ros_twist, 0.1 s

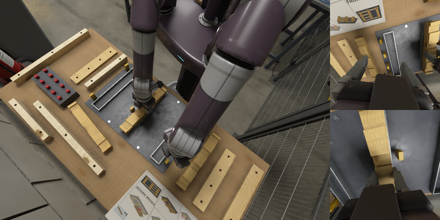R 374 106 68, 3 0 -100, 22 -97 0, 44. L 410 353 217, 0 0 -100, -21 -98 0, 94. Base. Camera 501 357 768, -27 -24 -93, -79 60 7

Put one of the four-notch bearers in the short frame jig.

right_twist: {linear: {x: -0.009, y: 0.005, z: -0.015}, angular: {x: 0.04, y: 0.09, z: 0.00}}
right_gripper: {position: 0.034}
left_twist: {linear: {x: 0.000, y: 0.000, z: 0.000}, angular: {x: 0.00, y: 0.00, z: 0.00}}
left_gripper: {position: 0.094}
cmd_vel: {linear: {x: 0.000, y: 0.000}, angular: {z: 0.00}}
